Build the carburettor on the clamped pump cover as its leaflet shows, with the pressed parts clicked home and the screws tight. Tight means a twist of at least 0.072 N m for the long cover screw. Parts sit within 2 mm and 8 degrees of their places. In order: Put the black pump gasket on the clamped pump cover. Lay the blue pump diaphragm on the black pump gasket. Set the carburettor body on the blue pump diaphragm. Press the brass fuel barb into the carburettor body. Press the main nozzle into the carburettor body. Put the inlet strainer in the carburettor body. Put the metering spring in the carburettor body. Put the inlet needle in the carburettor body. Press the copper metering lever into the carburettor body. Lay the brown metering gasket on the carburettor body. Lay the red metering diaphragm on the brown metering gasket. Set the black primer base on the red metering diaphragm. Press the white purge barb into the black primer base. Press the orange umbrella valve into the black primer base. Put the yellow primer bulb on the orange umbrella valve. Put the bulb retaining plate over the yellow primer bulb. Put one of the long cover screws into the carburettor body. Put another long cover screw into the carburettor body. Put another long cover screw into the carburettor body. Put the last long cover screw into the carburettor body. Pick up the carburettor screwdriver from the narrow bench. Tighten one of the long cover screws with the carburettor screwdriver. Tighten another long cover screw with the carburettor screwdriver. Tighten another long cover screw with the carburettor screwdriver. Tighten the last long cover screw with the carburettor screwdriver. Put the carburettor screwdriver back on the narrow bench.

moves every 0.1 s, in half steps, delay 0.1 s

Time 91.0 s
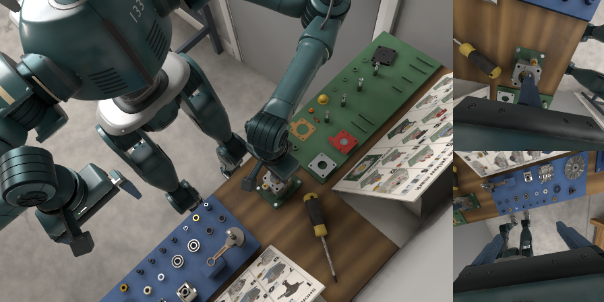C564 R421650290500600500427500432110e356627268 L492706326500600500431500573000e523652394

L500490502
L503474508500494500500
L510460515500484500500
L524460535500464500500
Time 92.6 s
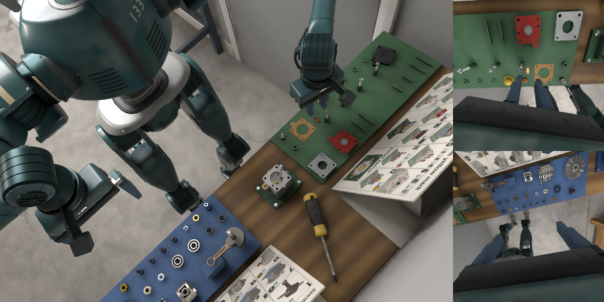C564 R421650290500600500427500432110e356627268 L518707368501600499413500451026e527649442

L500520500
L500508500500500500500
L500502500
hold
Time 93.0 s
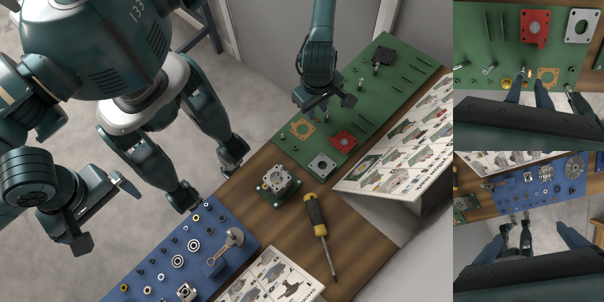C564 R421650290500600500427500432110e356627268 L518712368501600500415500447026e527650442

hold
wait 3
L498496500
L496492497
L486484486500498500500
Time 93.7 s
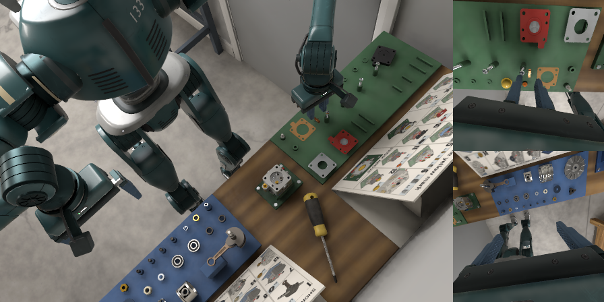C564 R421650290500600500427500432110e356627268 L518711368500600500415500447026e527650442

L473478473500496500500
L452484453500494500500
L438494437500492500500e508516420
L429504428500490500500
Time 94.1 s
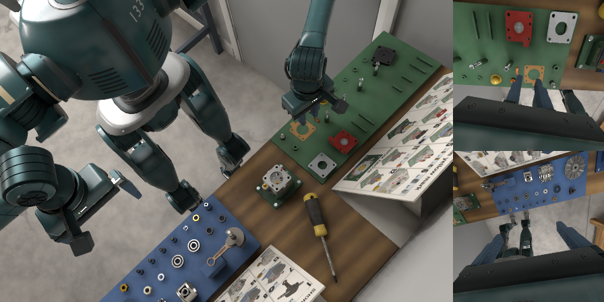C564 R421650290500600500427500432110e356627268 L510708361500600500417500444026e528652436

L426508424500488500500
L424512425500488500500
L425514427500490500500
L427516430500490500500
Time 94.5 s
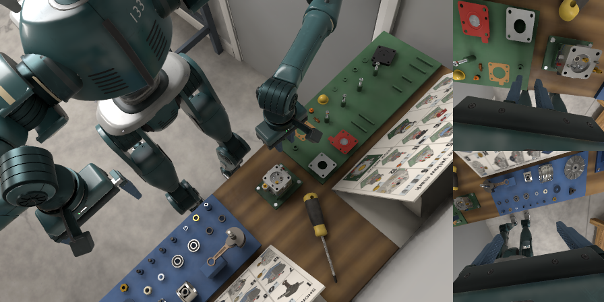C564 R421650290500600500427500432110e356627268 L495710345501600500422501437026e527657415

L429516434498490500500
L441516447498492500500
L457516461500494500500
L477514479
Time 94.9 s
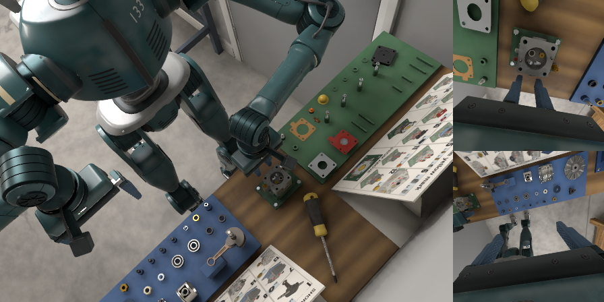C564 R421650290500600500427500432110e356627268 L481714332501600500427501432026e520663395

L491510491
hold
hold
hold
hold
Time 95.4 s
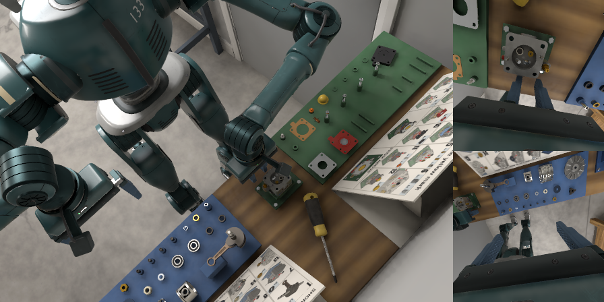C564 R421650290500600500427500432110e356627268 L480715331501600500427501432026e519664394

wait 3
L500496500500500500489
L504490503
L514478512
L527470523
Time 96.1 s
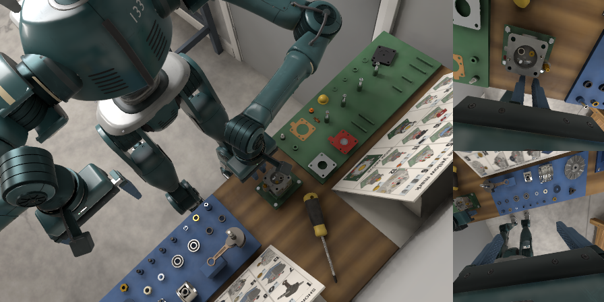C564 R421650290500600500427500432110e356627268 L481713332501600500427501432015e520663395

L549470540
L569476554
L578484565
L581488567
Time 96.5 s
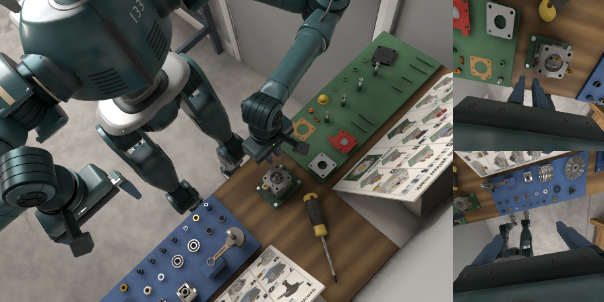C564 R421650290500600500427500432110e356627268 L492708340501600500427500432015e525659405

L583490570
L587488570
L587488568
L584490564
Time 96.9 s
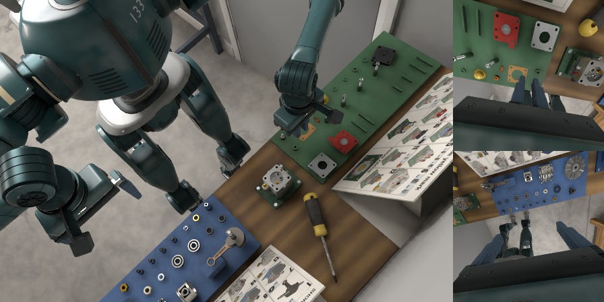C564 R421650290500600500427500432110e356627268 L509705355500600500427500432015e529654425

L569494554
L551498540
L531504524500498500500
L516506512
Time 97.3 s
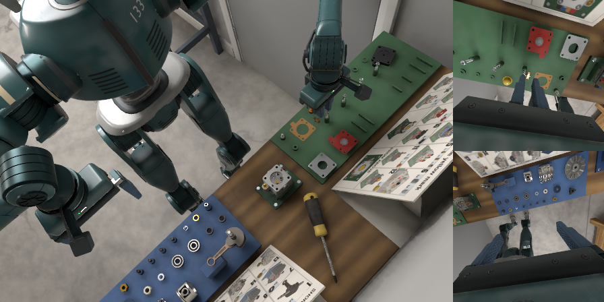C564 R421650290500600500427500432110e356627268 L523705366500600500427500432015e528649441

L504504503500500500500
hold
hold
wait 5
L502504498
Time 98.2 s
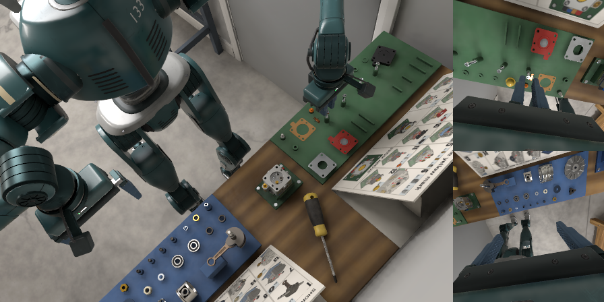C564 R421650290500600500427500432110e356627268 L523705366500600500427500432015e527649441

L502508498
L502514500
L502514500
L502512500
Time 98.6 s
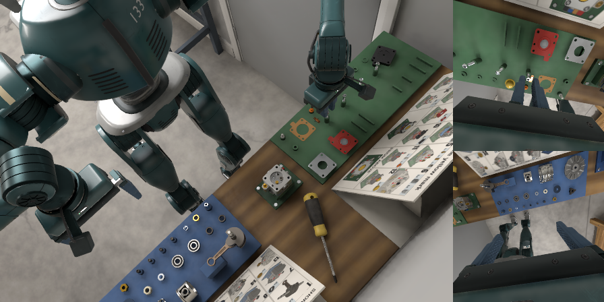C564 R421650290500600500427500432110e356627268 L524707366500600500427500432015e527650441

hold
hold
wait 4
L500500500500500500485
hold
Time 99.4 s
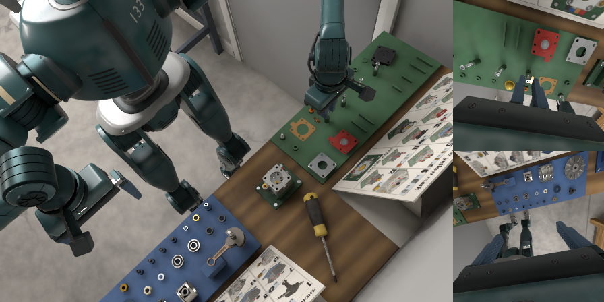C564 R421650290500600500427500432110e356627268 L524708366500600500427500432015e527650441

hold
hold
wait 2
L500496500
L500488500
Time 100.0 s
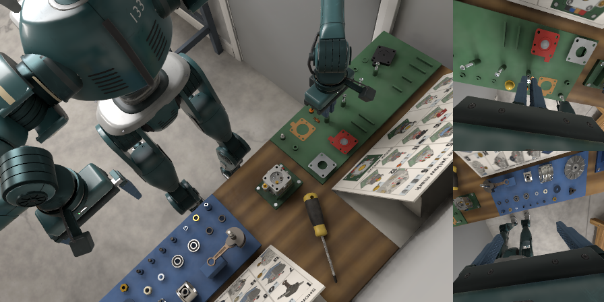C564 R421650290500600500427500432110e356627268 L524708366500600500427500432008e527650441

L500466500
L500444498
L493420489
L481412476
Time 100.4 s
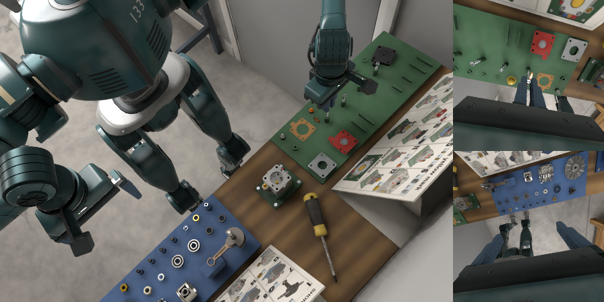C564 R421650290500600500427500432110e356627268 L524699365500600500427500431008e528648441

L460432453
L441460433
L432482420
L427492416
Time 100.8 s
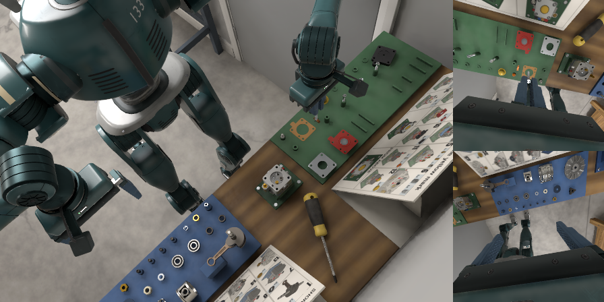C564 R421650290500600500427500432110e356627268 L515687355500600500427500432008e530647429

L425500414e493492396
L423502415e487480397
L425504414e480486400
L430508418
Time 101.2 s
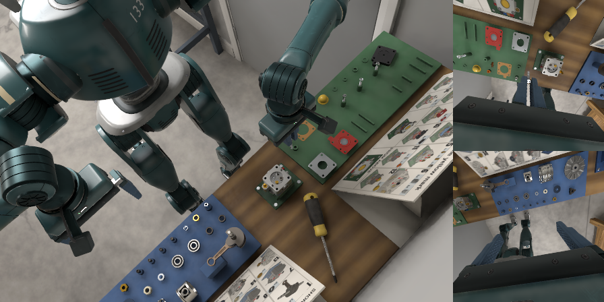C564 R421650290500600500427500432110e356627268 L499687337500600501427501432008e529645407

L445514432
L460520453
L479520474
L493514491
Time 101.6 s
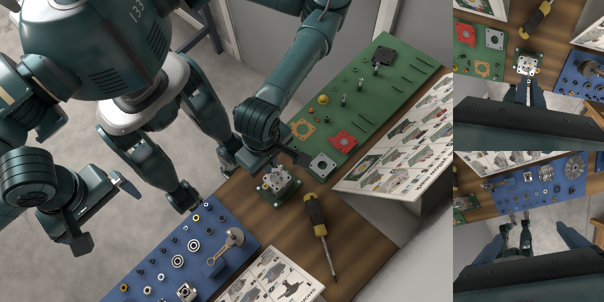C564 R421650290500600500427500432110e356627268 L488690323500600500427501432008e522647389

hold
hold
hold
hold
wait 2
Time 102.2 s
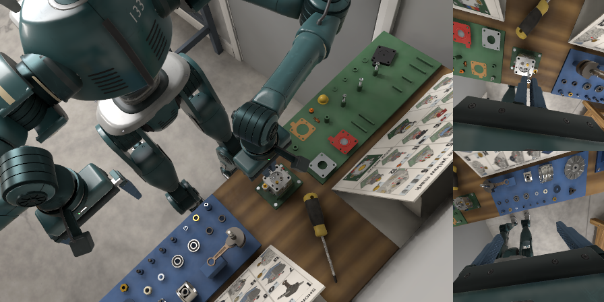C564 R421650290500600500427500432110e356627268 L488691323500600500427500432008e522647389

hold
L500502500
L502504500
L502508500
L502514500
L502514502
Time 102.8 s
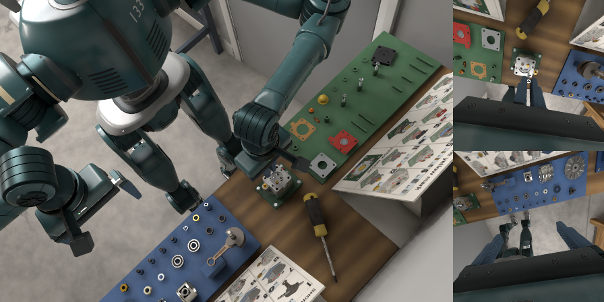C564 R421650290500600500427500432110e356627268 L488692323500600500427500432008e522647389

L502510500
L500506500
hold
hold
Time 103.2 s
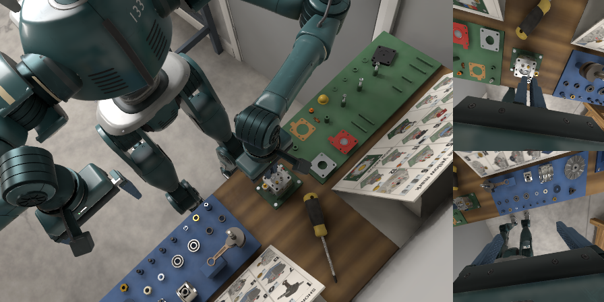C564 R421650290500600500427500432110e356627268 L489694323500600500427500432008e522649390

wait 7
L500502500
hold
L500504500
L500504500
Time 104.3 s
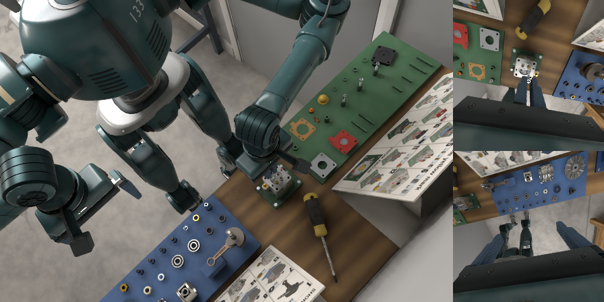C564 R421650290500600500427500432110e356627268 L489695323500600500427500432008e522649390

L500504500
hold
L500502500
hold
